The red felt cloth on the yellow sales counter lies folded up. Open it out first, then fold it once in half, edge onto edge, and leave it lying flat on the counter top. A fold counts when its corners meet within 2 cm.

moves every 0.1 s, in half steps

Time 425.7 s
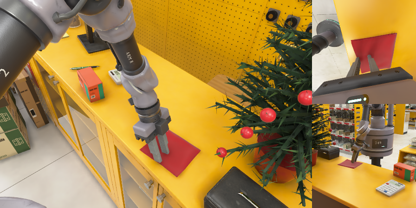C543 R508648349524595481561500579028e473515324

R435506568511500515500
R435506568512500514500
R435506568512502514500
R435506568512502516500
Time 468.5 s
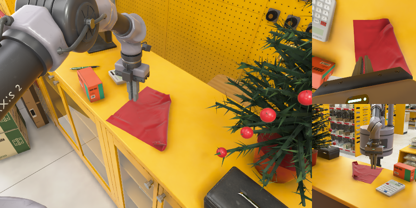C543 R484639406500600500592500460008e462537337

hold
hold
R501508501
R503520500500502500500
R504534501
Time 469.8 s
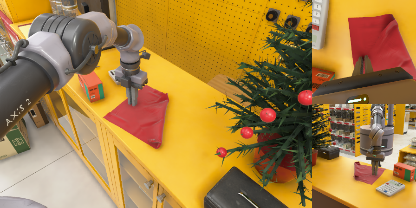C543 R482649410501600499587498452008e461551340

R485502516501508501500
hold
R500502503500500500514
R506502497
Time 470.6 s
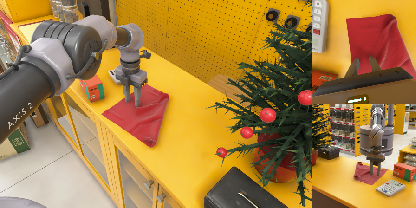C543 R482649411501600499586499449036e461552340

R504500498
R500488500
R501474499
R512458492
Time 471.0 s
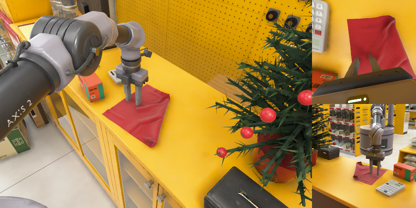C543 R483646411501600499586499449036e462549340

R523452486501500501500
R526462483
R523478486
R512490492499500501500
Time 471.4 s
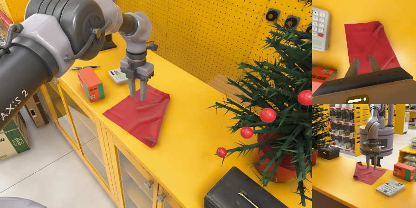C543 R488638407500600501586500449036e464540337

hold
hold
hold
R496506504501494499473
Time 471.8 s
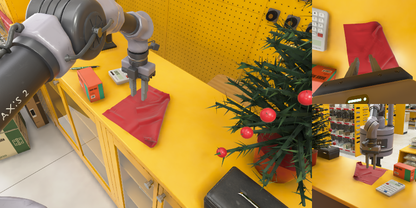C543 R489638407500600500586500449036e465540337

R492510512504488496500
R485518519507478495500
R481526524508472494500
R487536518507482495500
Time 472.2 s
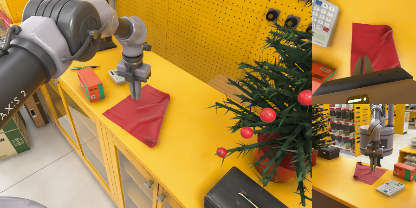C543 R486642411503600504593499462007e462542338

R495540509504492498500
R500534503
R500522500
hold
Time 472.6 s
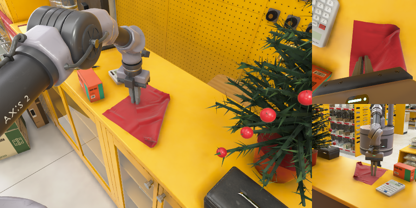C543 R485649412504600506594499466007e462546339

R501504499500500500517
R507504498
R515504495500502500535
R520504493
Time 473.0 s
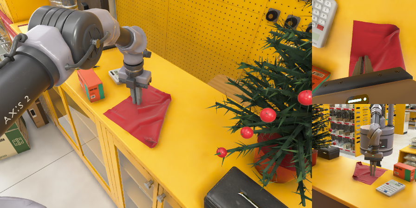C543 R487649411504600506594499465013e463546339

R520504493500500500540
R518504492500500500535
R517504494500500500530
R518504495
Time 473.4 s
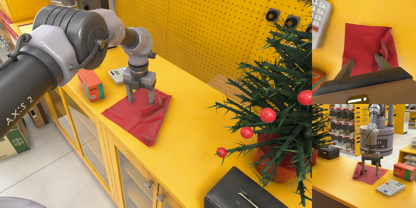C543 R491649410503600507594499465076e465545338

R520504493500500500517
R521504492
R518504492499500499517
R518504492
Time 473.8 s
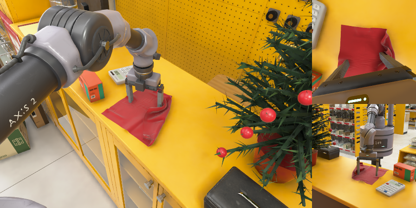C543 R495649408503600506594499466110e468545337

R518504495
R513504495
R506502497
R501492499
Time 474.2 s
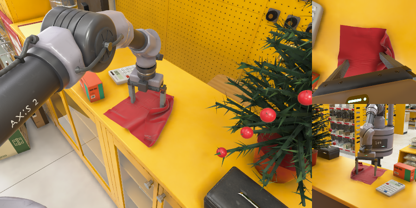C543 R497649407503600506594499465110e469545337

R503478500
R508458497501500499500
R517446494504500498460
R536452487510500498460
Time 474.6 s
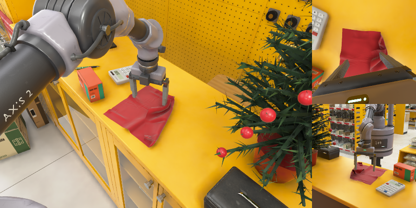C543 R500639406504599509594499465110e469538335

R552468482513500498460
R545480484511500497500
R529488489506500497460
R513494495501500499460
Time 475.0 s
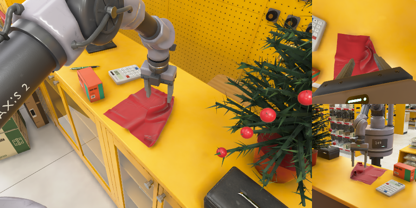C543 R508635403506599516594500466070e473529330

R503498500501500499460
hold
hold
R500500500
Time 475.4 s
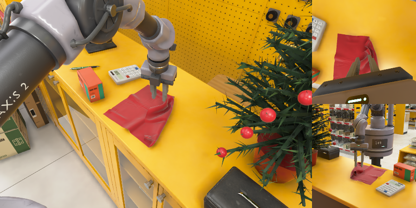C543 R508635403507598517594499466030e473528330

hold
hold
R499504504500502500479
R498508511500504500500
R494514522503508500500
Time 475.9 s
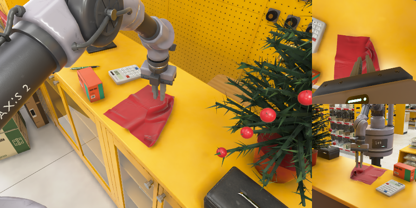C543 R508636404507598516593499464015e473530331

R491520527504510498500
R493528526504510498500
R494538522503508497500
R499540513501504499500
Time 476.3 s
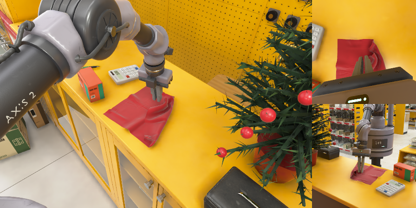C543 R506643410510598518590499457007e472537334

R499536504
R500526500
R500518500
hold
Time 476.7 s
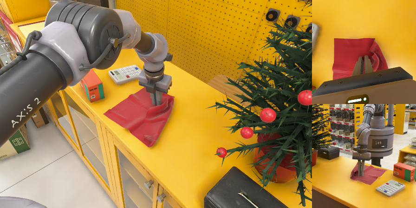C543 R506649410509598518590499457007e472542335

R503502500500500500517
R508504497
R514504494500500500535
R518502492
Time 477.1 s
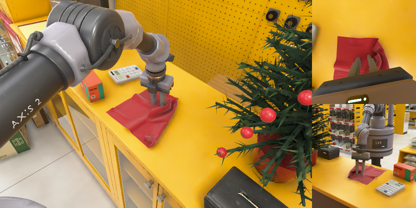C543 R508649409509598518590499457037e473542334

R519502491500500500533
R518502492
R518502492500500500517
R518502492
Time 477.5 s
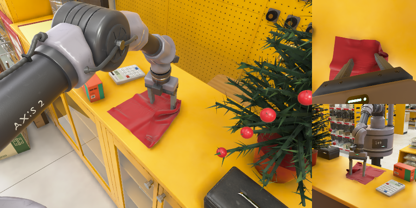C543 R512648407509598518590499457076e475542333

R518502492500500500517
R518502492
R518502492500500500517
R518502492
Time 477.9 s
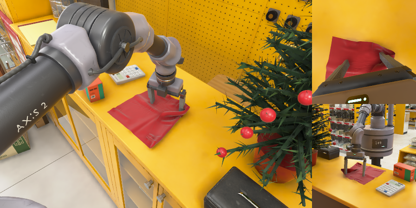C543 R516648406509598518590500457110e477542332

R517502494
R510502495
R504500498
R500486500
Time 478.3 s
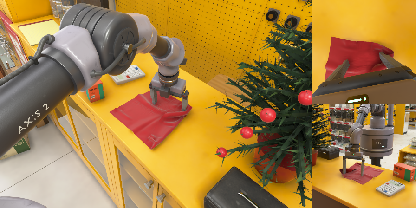C543 R518648405509598518590500457110e479543332

R500468500501500499500
R510448495504500498500
R519440491507500498460
R525454488507500498460
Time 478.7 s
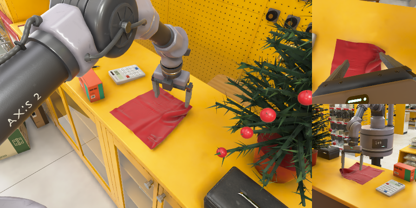C543 R521637404511597522590500457110e479533329

R526474489507500498460
R517488494
R504496498501500499460
R500500500501500499460
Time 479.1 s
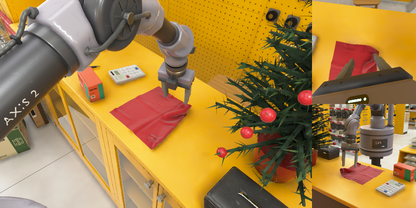C543 R524635402512596525590500457070e480529327

R500500500500500500500
hold
hold
hold
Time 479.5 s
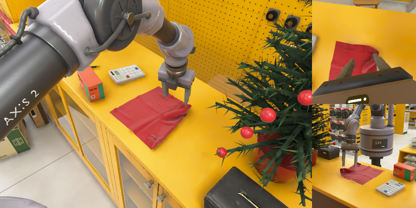C543 R524635402511596525590500457058e480529327

hold
hold
hold
R501504501500506500479
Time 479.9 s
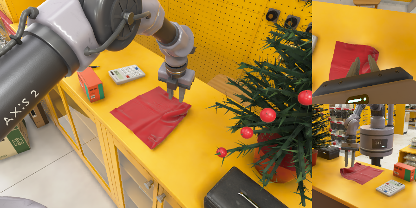C543 R524635402511596525590500457030e480529327

R506508503500514500500
R512514505499526499500
R516520506500534497500
R516528506500536497500
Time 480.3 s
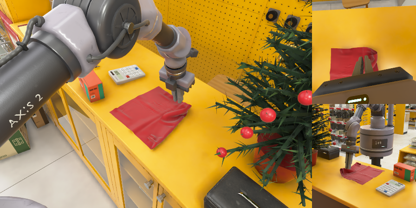C543 R527638403517596521579499439008e480533328

R514536505498534496500
R510540504500522497500
R504540501
R501530499
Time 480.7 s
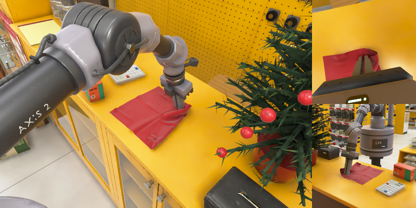C543 R528647404521596518570498429008e480542331

R500518500
R494510503
R487504505
R480504507
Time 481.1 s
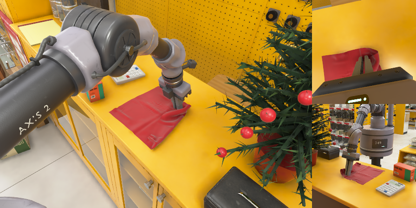C543 R527648404521596518570498429007e479543331

R475504507
R478504507
R483504506
R492504503
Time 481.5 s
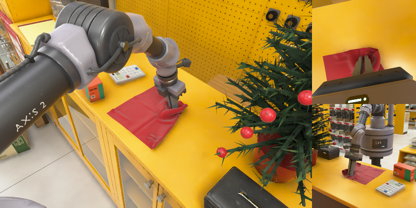C543 R523648406521596518570498429007e477542332

R497504500499500501517
R503504494
R508504488500500500534
R513504485
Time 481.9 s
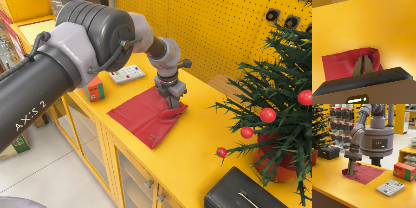C543 R524648404521596518570498429018e477541332

R516504485500500500540
R515504487499500501530
R512504487497498500528
R512504487
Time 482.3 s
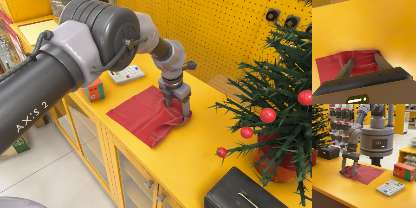C543 R527648402521596518570498429076e479540331

R513504485500500500517
R515504484
R513504485499500499517
R513502485
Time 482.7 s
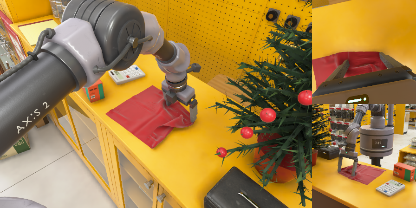C543 R530648398521596519570499429110e481538329

R514502488
R510504492
R504500496
R500488497
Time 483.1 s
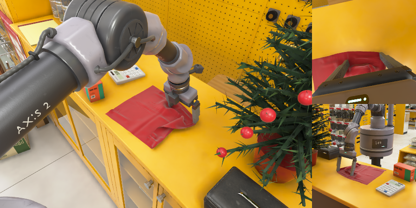C543 R531648397521596518570498429110e482538328

R497472497
R484454491497502503500
R468444485493502507460
R444458473488504513460
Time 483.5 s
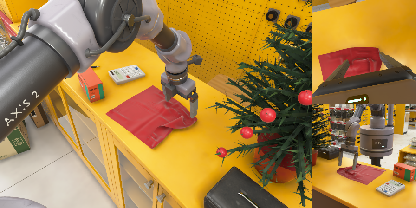C543 R526638394518597515569499428110e480529327

R428476464485506519460
R438488470488506516500
R459494479492504512460
R478498488495502506460
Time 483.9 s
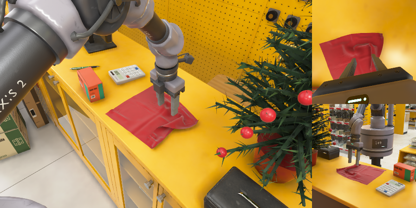C543 R515635389509599508567500425045e477523326

R493498496497500503474
hold
hold
hold
hold
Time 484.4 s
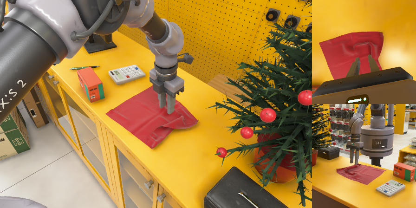C543 R514635388508599507567500426030e477523326

R493504493499502501479
R484506485497502503500
R470510473494502503500
R460516464492504506500
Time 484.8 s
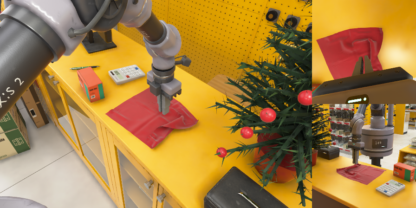C543 R511637385506600505566500425007e475521326

R450520454490506508500
R447526452490506508500
R463538466492504506500
R484548485
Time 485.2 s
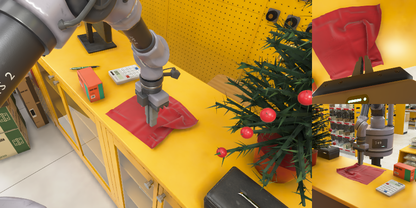C543 R500643376502600499563498422007e473519326

R497542497
R500526500
R499512499
R501504499500502500517
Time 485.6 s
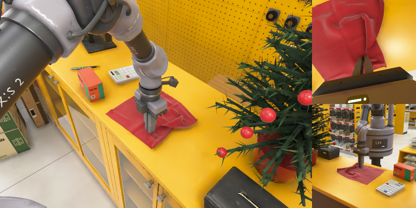C543 R500649376501600498563498422007e474524328

R505504494
R511504488500500500534
R513504485
R513504485500500500522
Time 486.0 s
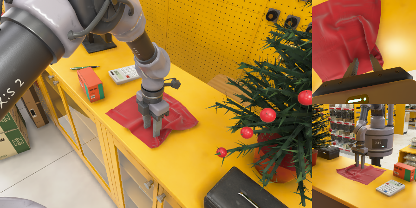C543 R501649374501600499562498422042e475523327

R512504484
R512504484499500499517
R513504485
R513504485497500500517
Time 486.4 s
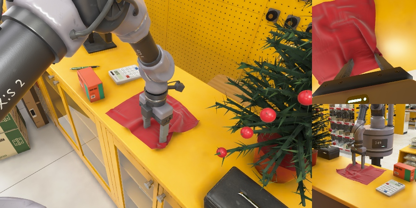C543 R504649371501600499562499422076e477522325

R513504482
R512504484499500499517
R513502482
R513502485
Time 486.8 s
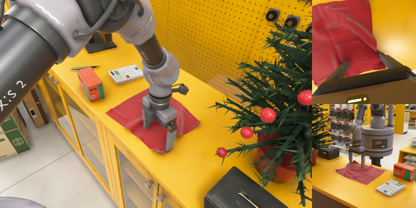C543 R506649367500600499562499422110e479520324

hold
R504500496
R501490499
R500476500
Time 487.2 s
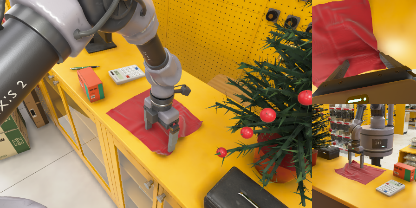C543 R508648366501600499562498422110e479520323

R501454501500498500500
R503442503501496501460
R507452507501494501460
R508470510500492503460
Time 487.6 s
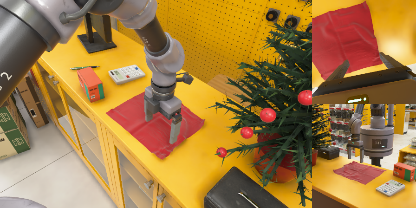C543 R509638367501600500564499423110e478513320

R506486508500494503500
R503496503
R501500499500500500460
R500500500500500500468
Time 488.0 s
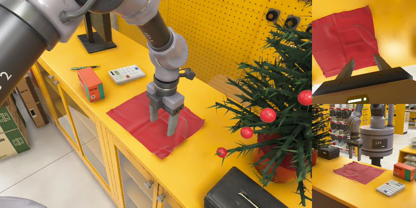C543 R510636367499600500566500425070e478513319

hold
hold
hold
hold
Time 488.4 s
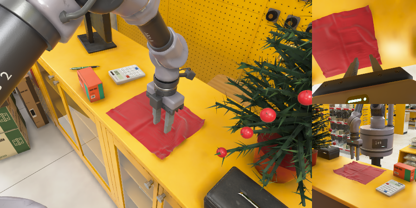C543 R509636368499600500566500425040e478513319

R510502512503500497500
R523502529505502494500
R539504552509502490500
R554506571513502485500
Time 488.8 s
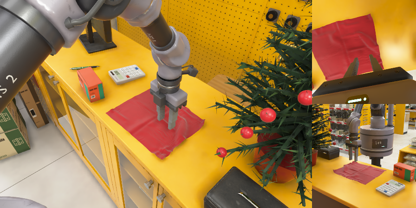C543 R513636372503600502566500425040e479516321

R569510587518504481500
R574516594518504481500
R566534579513502485500
R554552557
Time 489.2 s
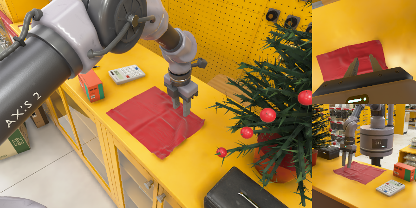C543 R530641392515598513564500423040e482532326

R533550532504500496500
R515538516504498496500
R509520511505494494500
R510506512507490493500
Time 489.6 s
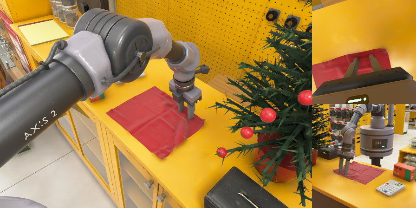C543 R534648397518597515565500424040e484543328

R516502518510482492500
R521502522511478491500
R518502519508482491500
R510500512507486493500
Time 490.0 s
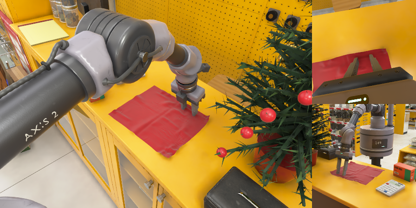C543 R538648401521595524575500434040e485543328

R505488507506492497500
R499472499501496499510
R481456477496492502500
R458450454489486506500
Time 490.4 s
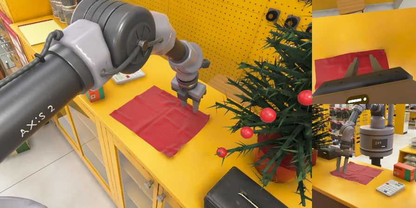C543 R537643399521594526579499439040e485535326

R439460428483480509500
R425474410479476514500
R420482400477472514500
R424488396477468514500
